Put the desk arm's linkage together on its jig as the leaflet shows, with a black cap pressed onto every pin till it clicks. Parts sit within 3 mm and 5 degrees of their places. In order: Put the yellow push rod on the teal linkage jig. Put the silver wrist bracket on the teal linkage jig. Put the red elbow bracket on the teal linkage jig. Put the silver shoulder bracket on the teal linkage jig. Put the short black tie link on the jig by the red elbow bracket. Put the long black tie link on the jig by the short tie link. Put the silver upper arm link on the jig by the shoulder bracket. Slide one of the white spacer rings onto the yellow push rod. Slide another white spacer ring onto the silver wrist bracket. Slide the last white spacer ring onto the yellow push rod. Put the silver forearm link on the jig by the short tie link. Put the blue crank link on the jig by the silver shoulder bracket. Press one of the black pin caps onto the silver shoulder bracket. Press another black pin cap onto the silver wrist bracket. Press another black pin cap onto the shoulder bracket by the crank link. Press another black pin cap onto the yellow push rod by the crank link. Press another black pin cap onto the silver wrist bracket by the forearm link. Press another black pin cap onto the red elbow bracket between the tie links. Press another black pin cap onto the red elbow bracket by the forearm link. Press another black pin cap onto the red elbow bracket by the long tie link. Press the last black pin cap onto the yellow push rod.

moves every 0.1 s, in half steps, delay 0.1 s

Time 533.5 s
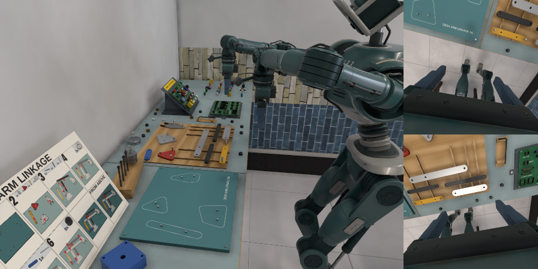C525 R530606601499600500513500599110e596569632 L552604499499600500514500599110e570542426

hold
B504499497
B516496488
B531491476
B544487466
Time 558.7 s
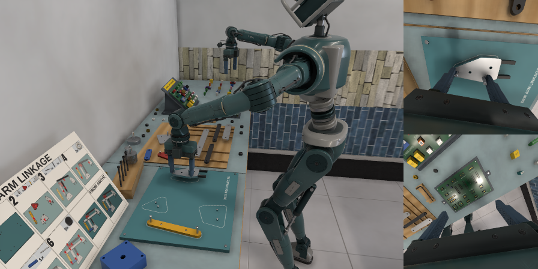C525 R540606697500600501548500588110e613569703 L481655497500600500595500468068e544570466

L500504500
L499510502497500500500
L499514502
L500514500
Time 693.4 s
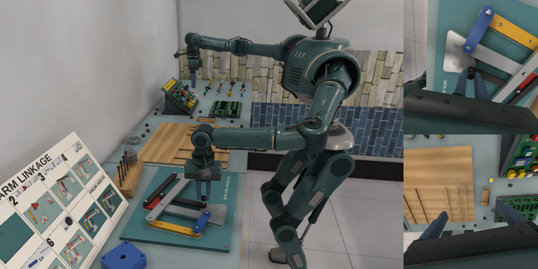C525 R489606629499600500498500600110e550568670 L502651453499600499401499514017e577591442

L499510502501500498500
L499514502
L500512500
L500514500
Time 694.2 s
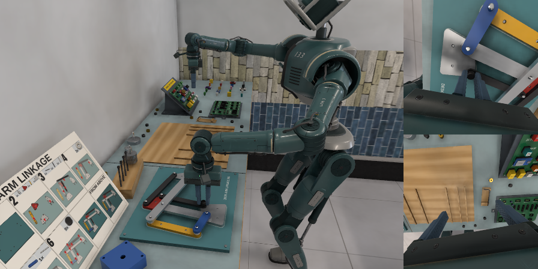C525 R489606629499600500498500600110e550568670 L502656453500600499401500514017e576592443

hold
hold
L500512500
L500518500
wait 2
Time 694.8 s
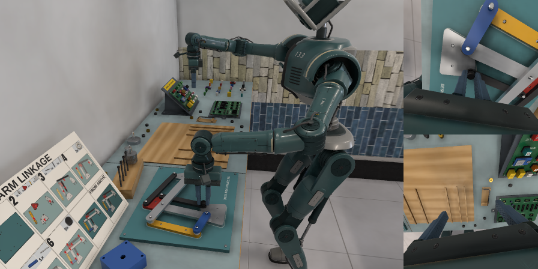C525 R489606629499600500498500600110e550568670 L501656453499600499401499513017e576593443

L500508500
L500500500
L500498500
L500496500
hold
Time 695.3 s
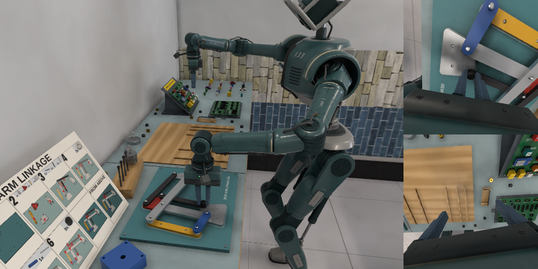C525 R489606629499600500498500600110e550569670 L501656453500600500401500514017e576592443

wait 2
L500498500
L500500500500500500515
L500500500500500500509
L500500500
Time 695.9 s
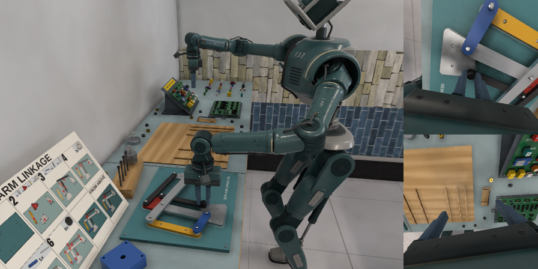C525 R489606629499600500498500600110e550568670 L501656453500600500401500513027e576592443

hold
L500498500
L502480501
L503460500500500500506
L507442498500498500500
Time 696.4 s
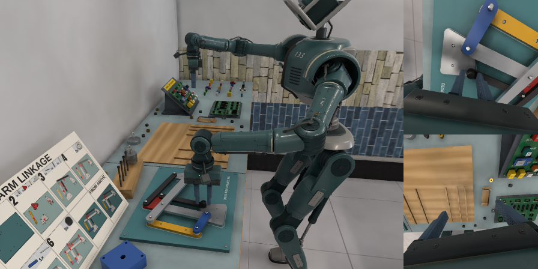C525 R489606628499600500498500600110e550568670 L502653453500600500401500514027e576591442

L514434495500496500500
L512442497500496500500
L510456497500496500500
L506476499
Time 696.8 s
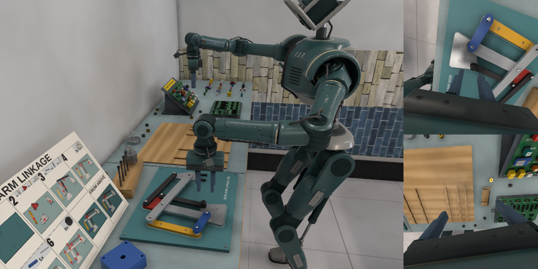C525 R489606629499600500498500600110e550568670 L504641452499600500401499511032e579587440

hold
hold
hold
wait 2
L500502500
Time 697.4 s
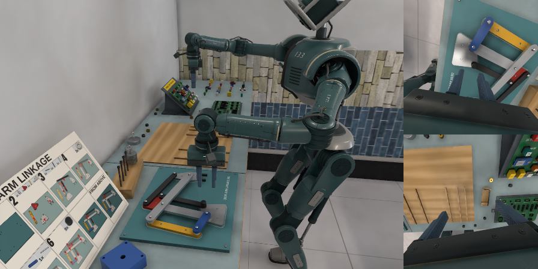C525 R489606629499600500498500600110e550568670 L504639452499600500401500510032e579586440

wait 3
B500500496
B500498485
L499500502 B500497470
B500495455
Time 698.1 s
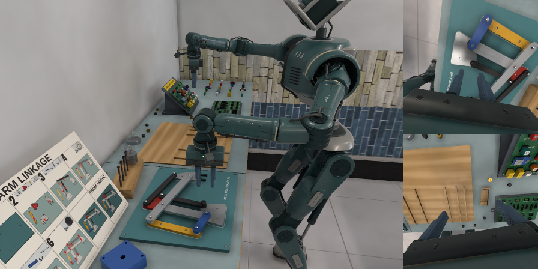C525 R491606632499600500501500600110e554568673 L501639456499600500401499513032e574586442

B500494443
B500493435
B500493430
B500493428
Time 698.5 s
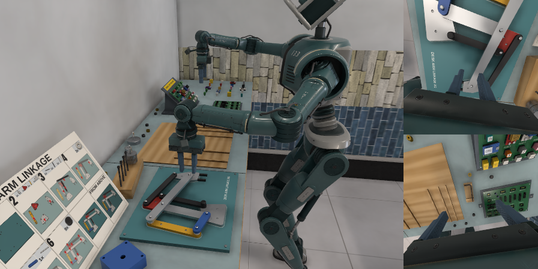C525 R505606658499600500519500598110e576568687 L484639482500600500405500530032e552586457

B500493431
B500494438
B500495448
B500496460
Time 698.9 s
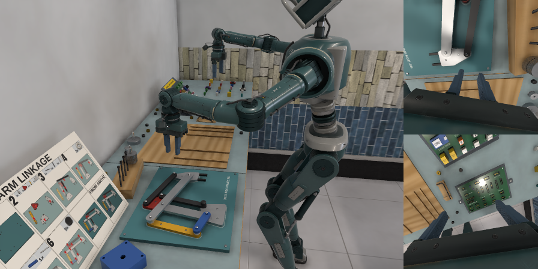C525 R526606683499600500538500593110e600568697 L471639514500600500413500549032e533586475

B500497475
B500499489
B500499490
B501498478
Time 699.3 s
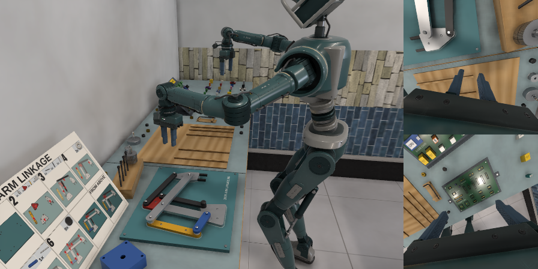C525 R534606690499600500544500590110e607568699 L468639526499600500416500554032e528586481

B502497461
L500498503498500499500 B502495447
B503494437
B503493431
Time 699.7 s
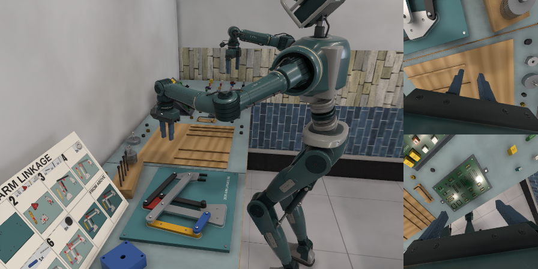C525 R549606702500600501555500584110e626568702 L463639547500600500423500564032e516586499

B503493429
B503494431
B503494436
B502495444
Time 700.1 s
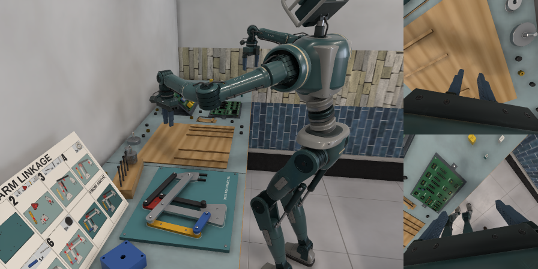C525 R578606718500600501571500570110e653568702 L462639585500600499438500579032e503586526

B502496456
B501497471
B501499486
L500502500 B501500491
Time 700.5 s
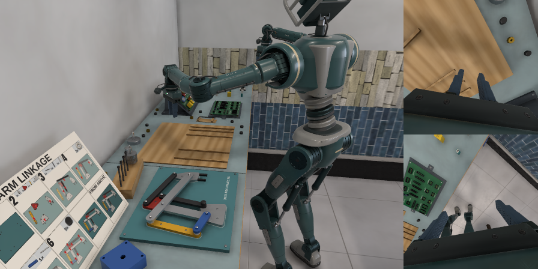C525 R596606725500600501579500562110e666568701 L465639606500600499448501585032e500586539

B502499482
B503498466
B504497451
B505496440
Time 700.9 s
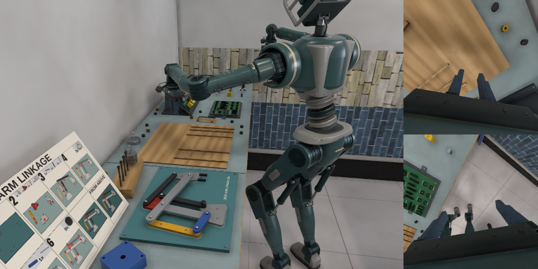C525 R606606727500600501583500556110e676568698 L467639618500600500454500589032e496586552

B505495432
B505495429
B506496429
B506496433
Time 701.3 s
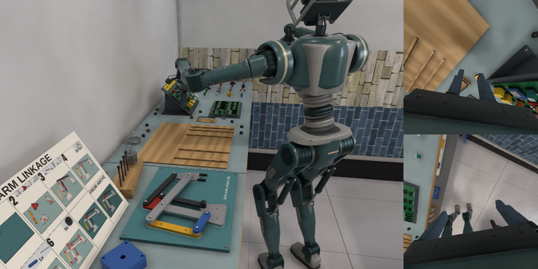C525 R637606731500600501592500538110e701568688 L479639653500600499473500596032e494586583

L498500499 B505496440
B504497451
B503498464
B501499480
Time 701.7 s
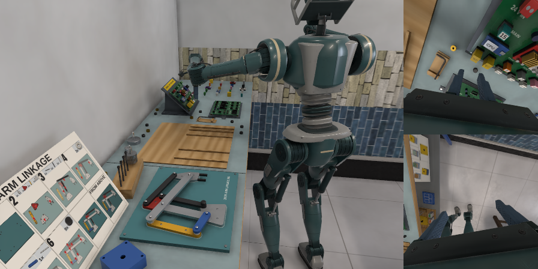C525 R663606730500600501598500522110e716568678 L493639679499600499490501599032e496586605

hold
hold
hold
hold
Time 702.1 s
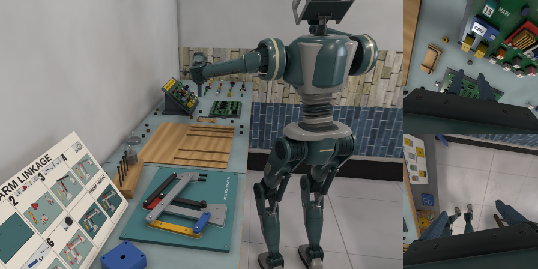C525 R666606729500600501598500520110e717568677 L495639682499600500492500600032e497586606

hold
hold
hold
L500518500
L503540500
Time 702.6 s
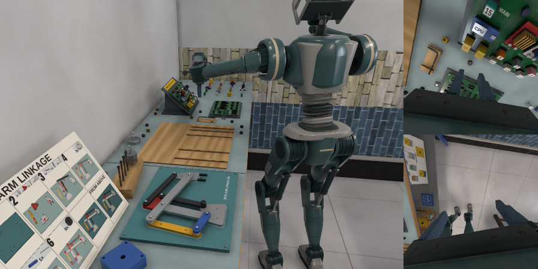C525 R666606729500600501598500520110e717568677 L495639682499600500492500600032e497587606

L504566498500498500500
L503578500502496501500
L503570500
L503550500
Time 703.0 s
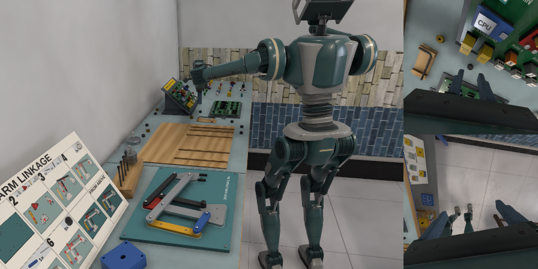C525 R666606729500600501598500520110e717568677 L496654682499600500490500600032e498591607

L501526498
hold
L500500500
hold
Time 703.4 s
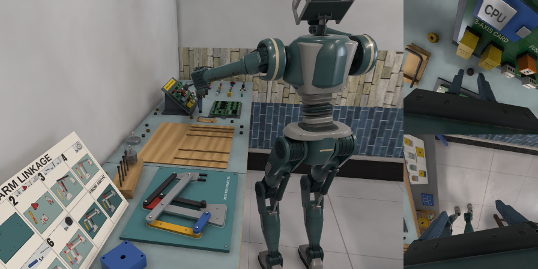C525 R666606729500600501598500520110e717568677 L496659681499600500490500600032e499593606

hold
L500500500499500502500
L500506500
L500514500500500500500
L500522500501500498500
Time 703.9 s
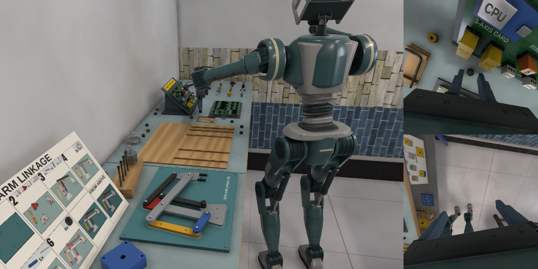C525 R666606729500600501598500520110e717568677 L496660681499600500490500600032e499593607

L501524498
L503520500500500500477
L500510500500500500500
L500504500
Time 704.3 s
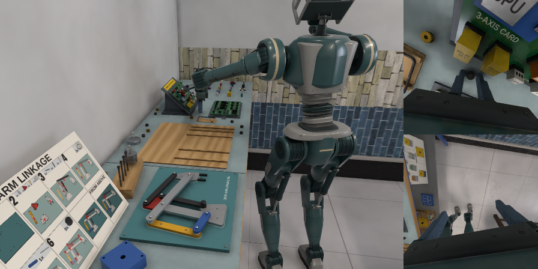C525 R666606729500600501598500520110e717568677 L497664681499600500490500600019e499594607

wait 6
L498500499
hold
hold
hold
L500478500
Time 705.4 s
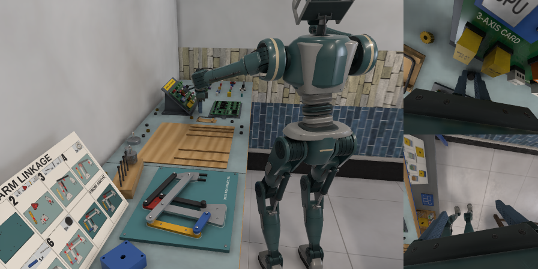C525 R666606729500600501598500520110e717568677 L496664681499600500490500600018e499594607

L500454500
L500428500
L501416498
L500422500
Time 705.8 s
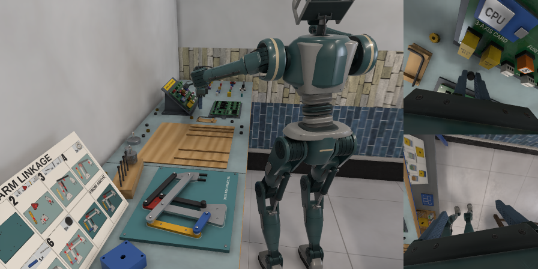C525 R666606729500600501598500520110e717568677 L496653681499600501490499600018e497590605

L500444500
L500470500
hold
hold
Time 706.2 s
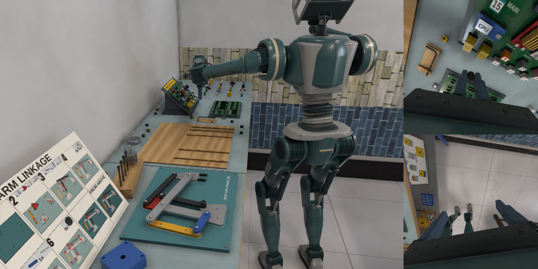C525 R666606729500600501598500520110e717568677 L496642681499600500490500600018e497587605

hold
B500500502
L500500500 B500500509
B500500518
B500500528
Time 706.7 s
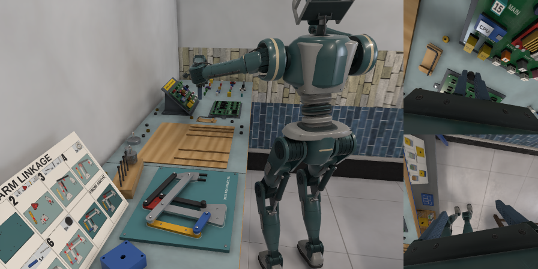C525 R663606730500600501598500522110e715568679 L495642679499600500488500599018e496587602

B500500537
B500500546
B500500553
B500500560
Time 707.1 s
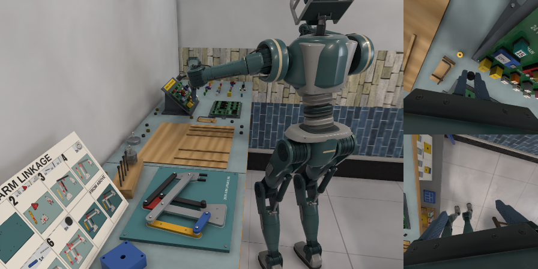C525 R646606733500600501594500533110e702568690 L484642662499600500477500597018e495587584

B500500567
B500500572
B500500576
B500500579
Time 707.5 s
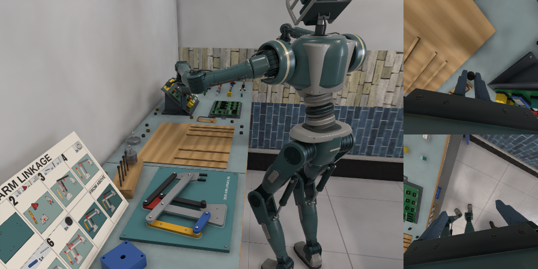C525 R615606734500600501586500552110e678568703 L471642631499600500457500590018e498587556

B500500581
B500500582
B500500582
B500500581
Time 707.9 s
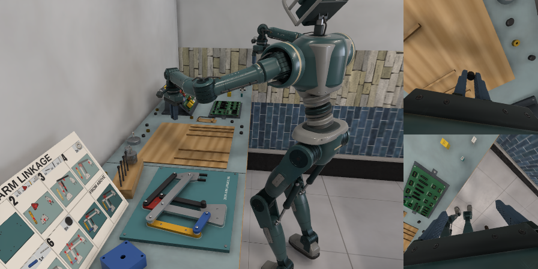C525 R579606726500600500571500571110e647568712 L465642592499600500437500577018e509587525

B500500578
B499500574
B499501569
B500500563
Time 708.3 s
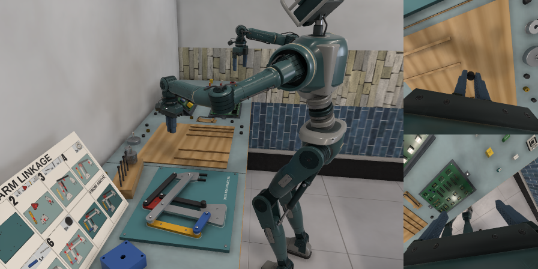C525 R548606711500600500553500585110e619568713 L467642554499600500421500561018e525587500

B500500556
B500500549
B500500541
B500500532
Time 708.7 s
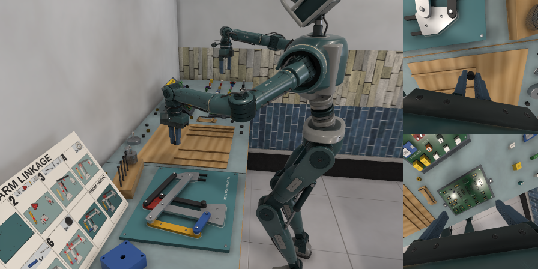C525 R529606696500600501538500592110e599568710 L474642529499600500412500547018e539587486

B500500522
B500500512
hold
hold
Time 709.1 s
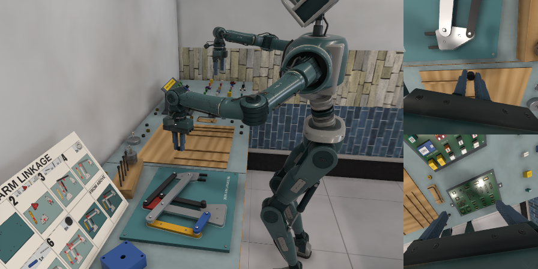C525 R523606691500600501533500595110e594568708 L478642520499600499409500542018e543587482

L497508480500506500500
L494520455500514500500
L489532429500522500500
L486538413500526500500
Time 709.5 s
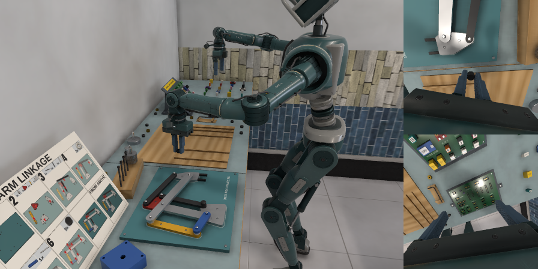C525 R523606691499600500533500594110e594568708 L477645514500600499413500549018e545587480

L489534423499522502500
L493524444499516502500
L496512469
L499504489500504500500
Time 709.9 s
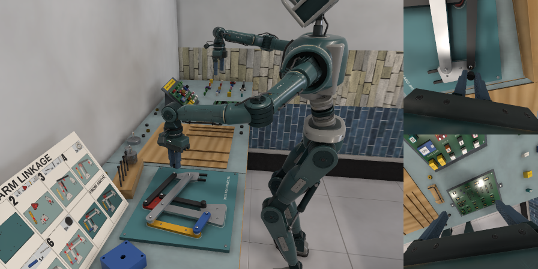C525 R523606691499600500533500594110e594568708 L474652499499600499421500561018e547587478

hold
hold
L497508500
L496518502
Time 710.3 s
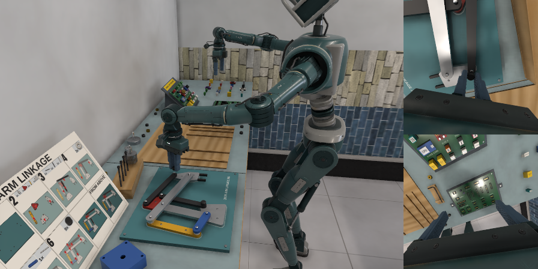C525 R523606691500600500533500594110e594568708 L474652499499600499421500562018e547587479

L496522502
L499518502
L500512500
L500510500
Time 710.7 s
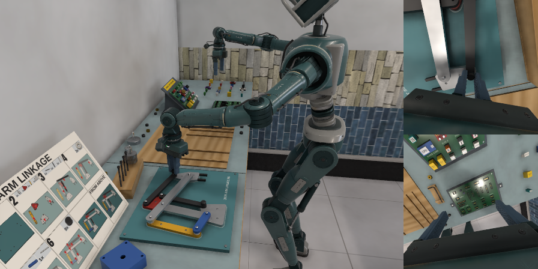C525 R523606691500600500533500594110e594568708 L474656499499600499421500562018e546589480

hold
hold
hold
L500510500
L500516500
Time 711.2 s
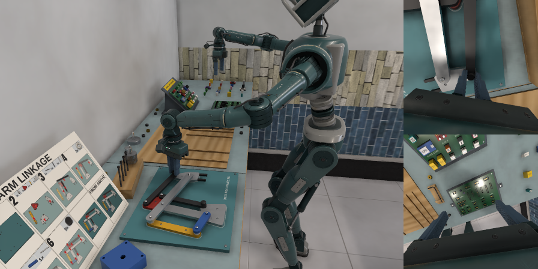C525 R523606691499600500533500594110e594568708 L474657499499600499421500562018e546589480

L500516500501500498500
hold
L502506501
L502500501500500500500
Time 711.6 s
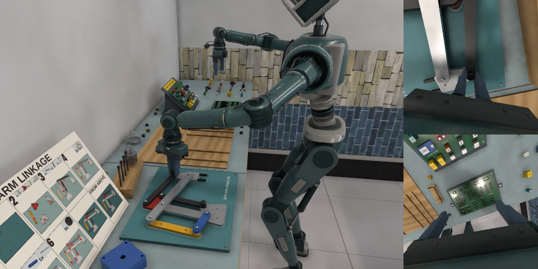C525 R523606691499600500533500594110e594568708 L474657499499600499421500562018e546589480

L502496501
hold
L499494502
hold
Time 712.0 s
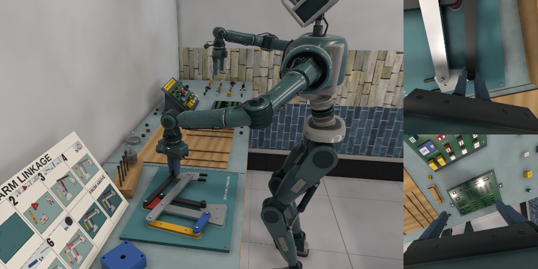C525 R523606691500600500533500594110e594568708 L474657499499600500421500562018e546589480

hold
L500498500
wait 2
L500500500
L500502500500500500515
L500502500500500500509
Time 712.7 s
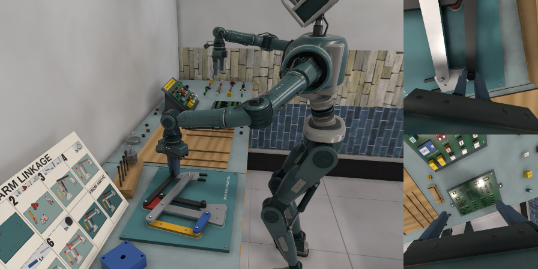C525 R523606691500600500533500594110e594568708 L474657499499600500421499562020e546589480

L500500500
hold
L502496501
L505478509
L513458520500500500506
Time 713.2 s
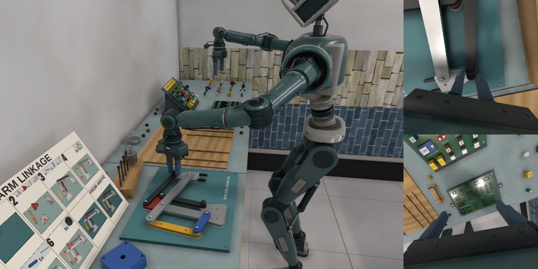C525 R523606691500600500533500594110e594568708 L474656499499600500421500562027e546588479

L527458544
L540474566
L550488582
L556494588
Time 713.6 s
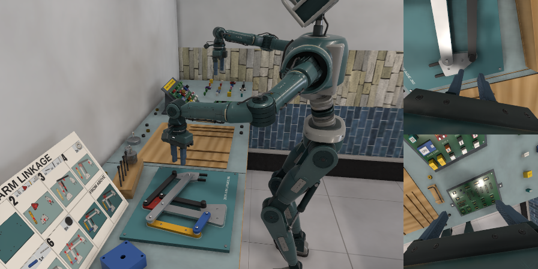C525 R523606691500600500533500594110e594568708 L481649510499600500421499562033e549586476

L558498595
L559502596
L559502596500502497500
L559502596
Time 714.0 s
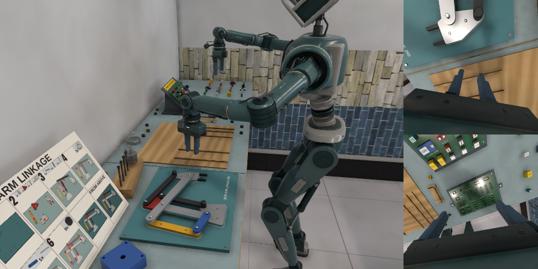C525 R523606691500600500533500594110e594568708 L494648530499600500421499562033e548589478

L558502598
L558500598
L559500596
L558502595
